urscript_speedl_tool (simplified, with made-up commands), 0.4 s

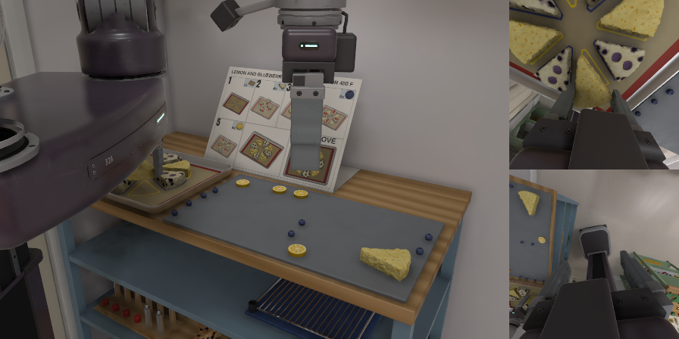R 54 155 467, 0 100 0, -11 0 -99, 94. L -280 418 1041, 0 100 -1, 98 0 -18, 66. Base. Camera 480, 0 37 93, 100 1 0

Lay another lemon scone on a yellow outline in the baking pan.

right: speedl(in_tool([0.000, 0.000, 0.000, 0.00, 0.00, 0.00]), a=5)
right: rq_move(0)
left: speedl(in_tool([-0.001, -0.003, -0.001, 0.00, 0.00, 0.02]), a=5)
left: rq_move(101)
set_base([0.000, 0.000, 0.000])
